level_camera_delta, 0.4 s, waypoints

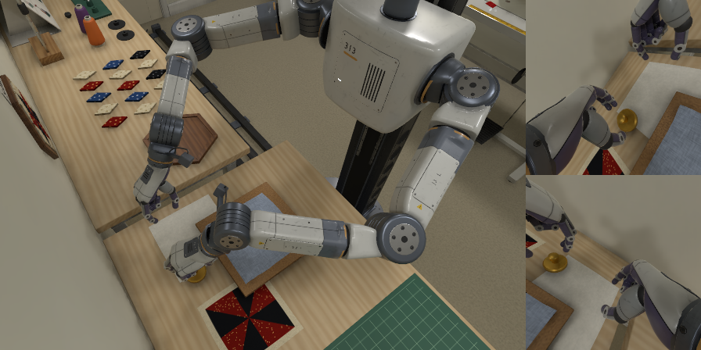R -253 794 453, 19 97 -16, -73 3 -68, 30, tips 15 16 124, 15 78 125, 6 44 75, -10 40 66, -21 39 60. L -161 794 314, 0 100 1, 99 0 14, 52, tips 15 -13 124, 23 -81 125, 7 -81 125, -10 -40 66, -22 -39 60. Base. Camera 859, 0 81 58, 100 0 0

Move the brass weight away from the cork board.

R490508498501500500501t500499500i500500500m499500500r500499499l501500500 L495510501499501500499t500500500i500500500m500500500r500500500l501500500 B500500500
